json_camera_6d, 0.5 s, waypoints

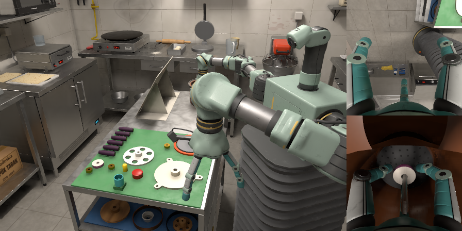R 190 -127 1825, 2 89 46, 59 36 -72, 58, tips 0 -37 146, 32 18 146, -32 18 146. L 88 160 716, 3 89 46, -27 -44 86, 142, tips 0 82 147, 71 -41 147, -71 -41 147. Base. Camera 779, -3 -89 -46
{"right": {"position": [0.190, -0.127, 1.825], "rotation": [0.806, -0.290, 0.516, 0.591, 0.363, -0.720], "gripper": 0.058, "thumb": [0.000, -0.037, 0.146], "index": [0.032, 0.018, 0.146], "middle": [-0.032, 0.018, 0.146]}, "left": {"position": [0.088, 0.160, 0.716], "rotation": [-0.962, 0.151, -0.226, -0.270, -0.438, 0.857], "gripper": 0.142, "thumb": [0.000, 0.082, 0.147], "index": [0.071, -0.041, 0.147], "middle": [-0.071, -0.041, 0.147]}, "base": [0.000, 0.000, 0.000]}

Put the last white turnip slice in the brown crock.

{"right": {"position": [0.188, -0.161, 1.806], "rotation": [0.806, -0.290, 0.515, 0.591, 0.363, -0.720], "gripper": 0.059, "thumb": [0.000, -0.038, 0.147], "index": [0.032, 0.019, 0.146], "middle": [-0.032, 0.019, 0.146]}, "left": {"position": [0.088, 0.160, 0.716], "rotation": [-0.962, 0.151, -0.226, -0.270, -0.439, 0.857], "gripper": 0.142, "thumb": [0.000, 0.082, 0.147], "index": [0.071, -0.041, 0.147], "middle": [-0.071, -0.041, 0.147]}, "base": [0.000, 0.000, 0.000]}
